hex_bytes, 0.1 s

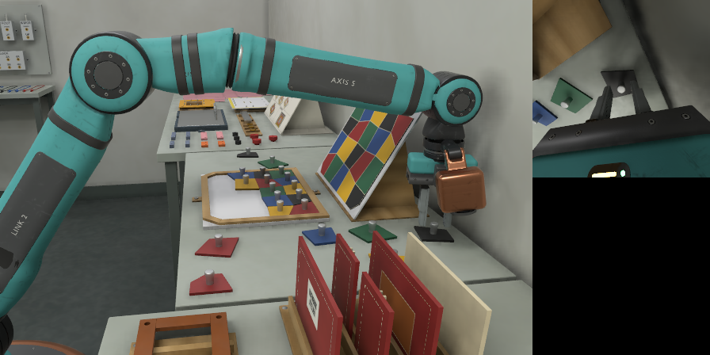R 308 350 805, -1 100 0, 99 1 -16, 32. Camera 383, 0 31 95, 100 1 0

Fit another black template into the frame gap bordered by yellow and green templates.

8008058047E180781BB4C
